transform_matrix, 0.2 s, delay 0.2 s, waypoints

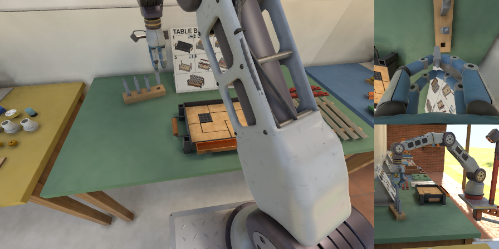R 958 216 167, 0 0 -100, 97 24 0, 9, tips 18 -11 146, 18 14 145, -18 4 145, -18 -5 145. Base. Camera 308 179 503, 65 -9 -76, -14 -99 0
matrix: -0.235 0.972 -0.003 0.958 0.972 0.235 -0.003 0.216 -0.002 -0.004 -1.000 0.167; gripper: 0.009; thumb: 0.018 -0.011 0.146; index: 0.018 0.014 0.145; middle: -0.018 0.004 0.145; ring: -0.018 -0.005 0.145
base: 0.000 0.000 0.000

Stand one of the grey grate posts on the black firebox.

matrix: -0.252 0.968 0.002 0.901 0.968 0.252 -0.002 0.192 -0.002 0.002 -1.000 0.188; gripper: 0.000; thumb: 0.018 0.015 0.130; index: 0.018 -0.024 0.122; middle: -0.018 -0.032 0.118; ring: -0.018 0.030 0.119
base: 0.000 -0.001 0.000
